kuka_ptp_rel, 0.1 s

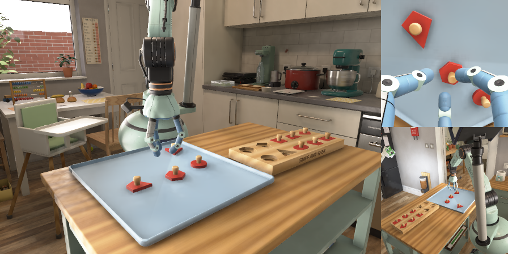R joints 32 27 95 5 51 -148, 431 -274 976, 0 1 -100, -38 92 1, 33, tips 0 -25 146, 21 12 146, -21 13 146. Torso joints 280. Base. Camera 1022 -637 1224, -76 59 -26, 61 79 0

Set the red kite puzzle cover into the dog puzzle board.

PTP_REL {A1 1.76, A2 1.48, A3 -1.74, A4 0.74, A5 0.15, A6 -2.53}
GRIP(33.3)
